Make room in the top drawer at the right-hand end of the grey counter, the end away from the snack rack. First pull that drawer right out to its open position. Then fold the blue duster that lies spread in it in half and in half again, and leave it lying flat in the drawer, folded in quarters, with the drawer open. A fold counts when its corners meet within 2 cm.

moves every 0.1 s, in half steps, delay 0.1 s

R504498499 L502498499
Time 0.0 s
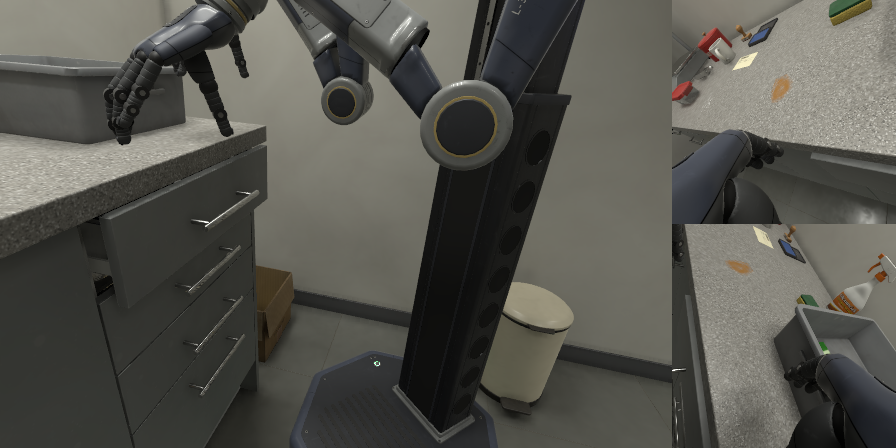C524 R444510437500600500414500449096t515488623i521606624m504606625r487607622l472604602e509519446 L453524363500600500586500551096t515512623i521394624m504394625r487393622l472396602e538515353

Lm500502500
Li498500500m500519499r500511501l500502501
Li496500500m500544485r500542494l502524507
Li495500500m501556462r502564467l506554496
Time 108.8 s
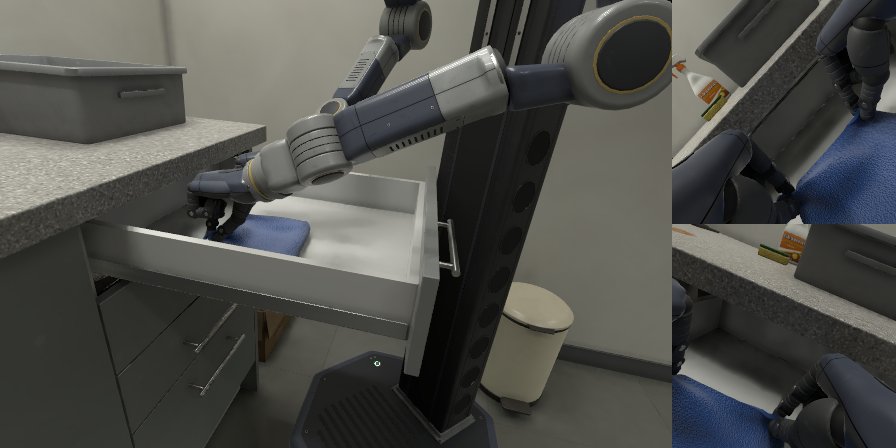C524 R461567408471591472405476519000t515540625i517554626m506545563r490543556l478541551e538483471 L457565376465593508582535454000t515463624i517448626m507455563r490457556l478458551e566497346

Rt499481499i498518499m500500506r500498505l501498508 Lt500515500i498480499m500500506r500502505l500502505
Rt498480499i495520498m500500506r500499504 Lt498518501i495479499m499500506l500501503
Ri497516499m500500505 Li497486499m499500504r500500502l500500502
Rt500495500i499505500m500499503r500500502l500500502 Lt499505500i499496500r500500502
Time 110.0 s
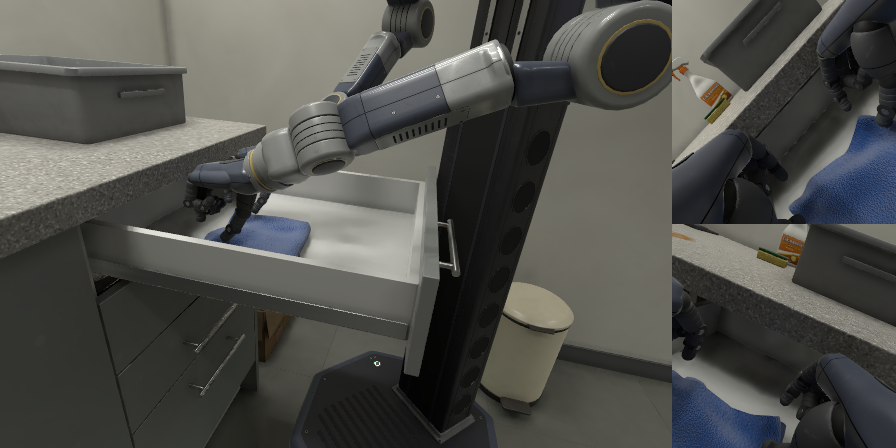C524 R462562408471591472405476519023t515520625i515573625m506543574r490541566l478539560e542480472 L458559376465593508581535454022t515479624i515426625m506457574r490459565l479461560e570496352

R521442518499500496500 L527442463497502491500
R529444527497498495500e528456537 L533446452496504488500
R530444529499498496500e525450540 L534448448496506488500
R528448529499500496500e522450535 L531452451496506488500
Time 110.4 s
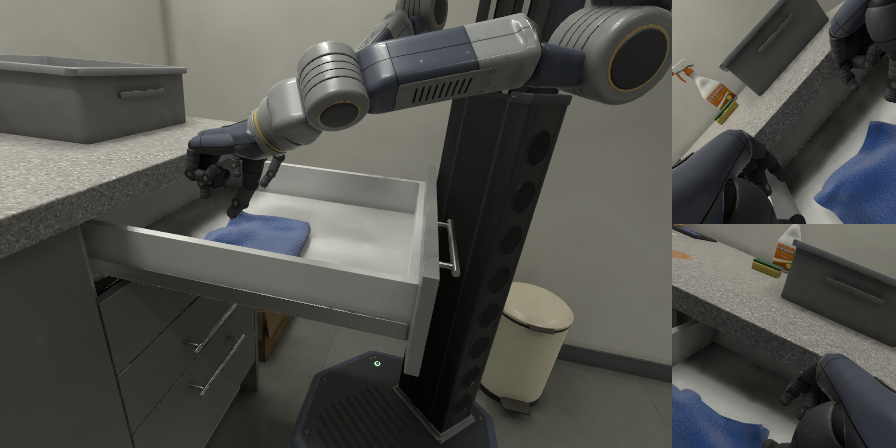C524 R466551412474592471404479518023t515520625i515573625m506543574r490540566l478539560e547473477 L463548369470595506582529451022t515479624i515426625m506457574r490460566l479461560e574495359

R527456526499500496500 L527458456496504488500
R522464522 L523466463495504490500
R516472516499498497500 L518472472496504492500
R511482510 L510482482
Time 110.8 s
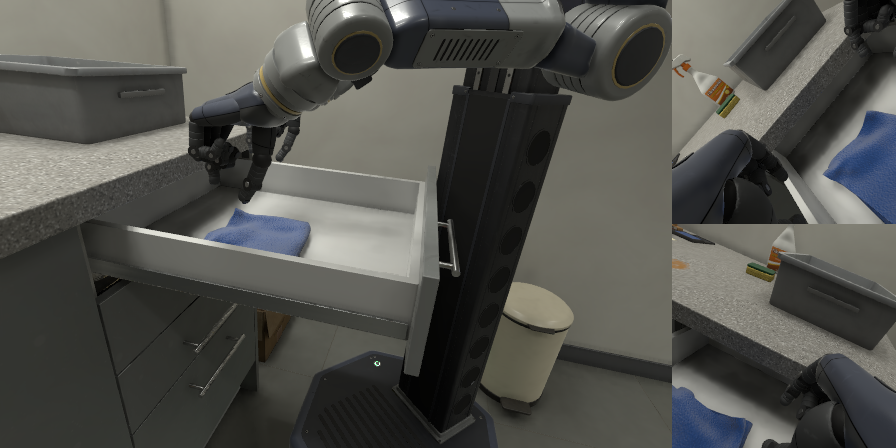C524 R472540418477593471403482518023t515520625i515573625m506543574r490540566l478539560e552461485 L470538358479598503583520447022t515479624i515426625m506457574r490460566l479461560e574495361

L505492491
L503498499501500498500
hold
hold
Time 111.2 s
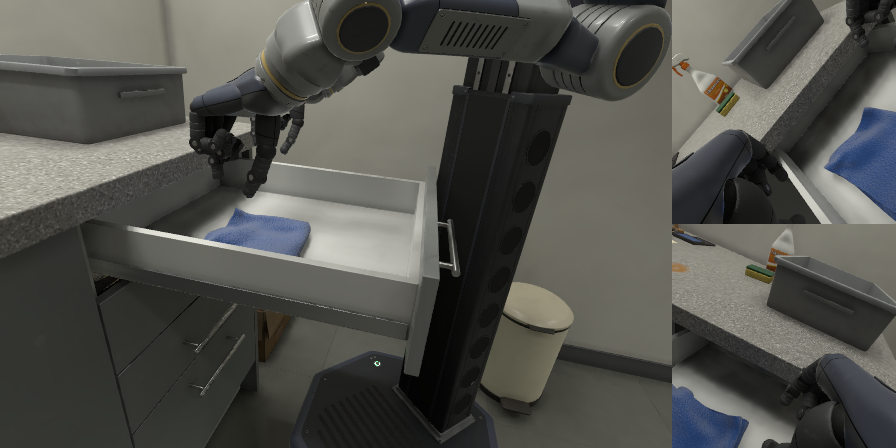C524 R473539419478593470403483517023t515520625i515573625m506543574r490540566l478539560e553460486 L471536357481598503583518447022t515479624i515426625m506457574r490460566l479461560e574495361

R496508494499500497500 L493510508499500497500t500506500i500495500
R491520489495500496500 L485522518497500495500
R485532482493500496500 L476534528499500491500
R481540481492498493500 L471542537498498489500
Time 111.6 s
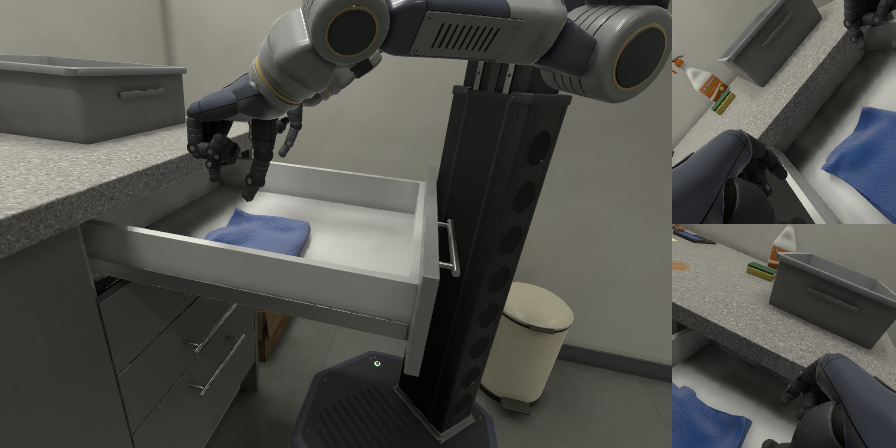C524 R472541418479593468403484518023t515520625i515573625m506543574r490540566l478539560e551462485 L470539359483598502583516447028t515482624i515423625m506457574r490460566l479461560e573495358

R478544478492498493500 L468546540498498489500
R478544478492498493500 L467548542498498489500
R480544477492498493500 L468548540498498489500
R480544477490498492500 L469548540498498489500
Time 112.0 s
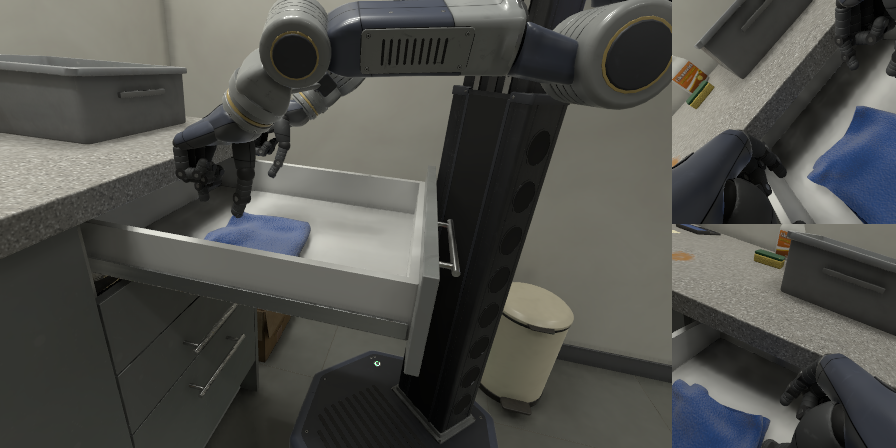C524 R467550413485591462402490517023t515520625i515573625m506543574r490540566l478539560e546470482 L463549367492600500585507447030t515484624i515422625m506457574r490460566l479461560e564497344

R480546478492498493500 L469548542498498489500e418486443
R480546485494500494500 L468546540498498489500
R484546492495500496500 L471548528498498493500
R490544499 L478548520501498498500
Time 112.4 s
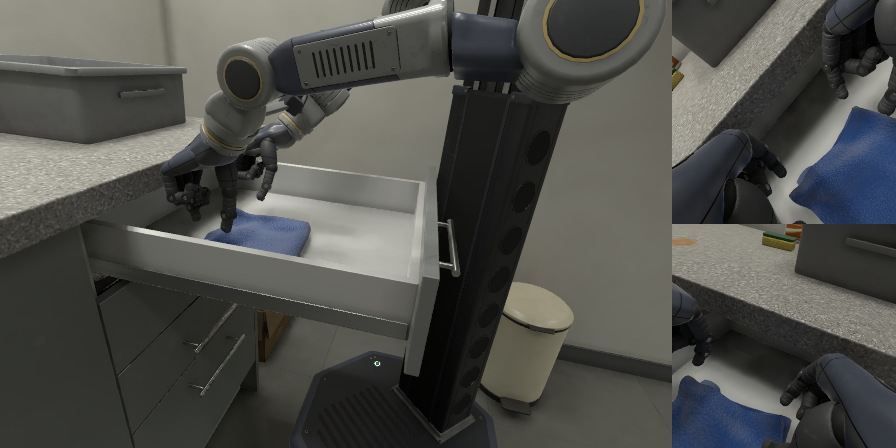C524 R463560408490589456401497516023t515520625i515573625m506543574r490540566l478539560e539478478 L456560376502600498586497449030t515484624i515422625m506457574r490460566l479461560e547494332

R495536503 L489544509
R500526500 L497534501500500500500
R502518501 L502524501
R502510501 L502514501
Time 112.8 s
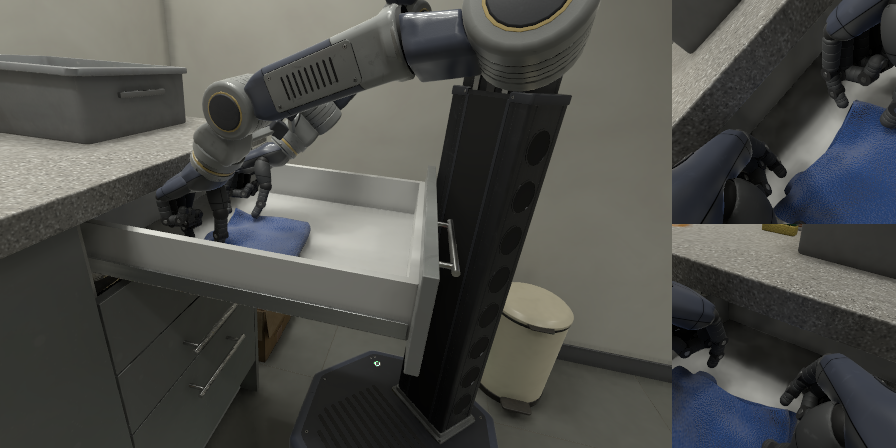C524 R461569408490589455401498516023t515520625i515573625m506543574r490540566l478539560e539482472 L453570378504600497586495449030t515484624i515422625m506457574r490460566l479461560e538491333

R502504501
hold
hold
Rt500506499i500497500 Lt500494500i500504500
Rt500507499i500496500 Li500505500
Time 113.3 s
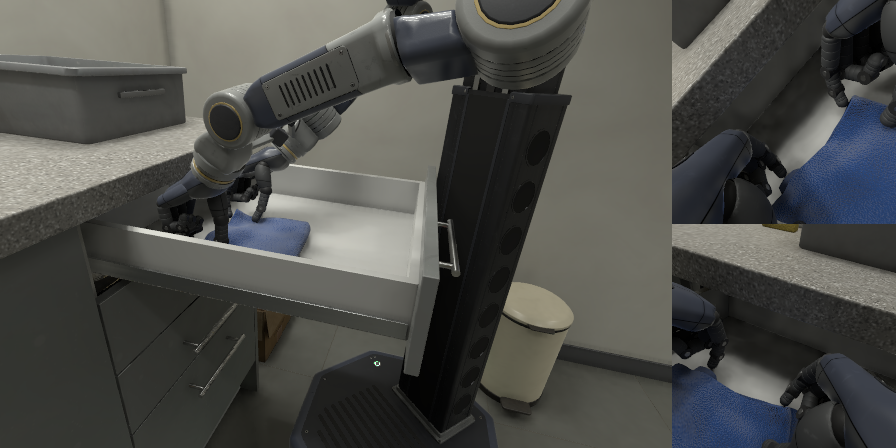C524 R461570408490589455401498516023t515521625i515573625m506543574r490540566l478539560e539482472 L453571378504600497586495449030t515484624i515422625m506457574r490460566l479461560e537491333

Ri500496500 Lt500494500
Rt500504500i500496500 Lt500495500i500505500
Rt500503500i500496500 Lt500496500
Rt500503500i500496500 Lt500496500i500504500
